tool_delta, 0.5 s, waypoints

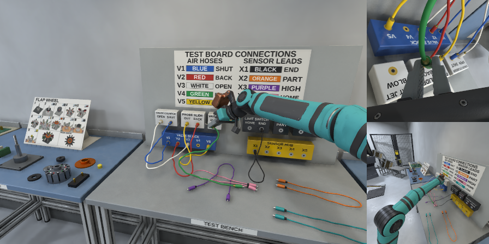R 130 344 950, -57 62 55, -80 -24 -55, 13. Base. Camera 563, 0 33 95, 100 1 0

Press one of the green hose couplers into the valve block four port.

R546474569514485553487 B500500500
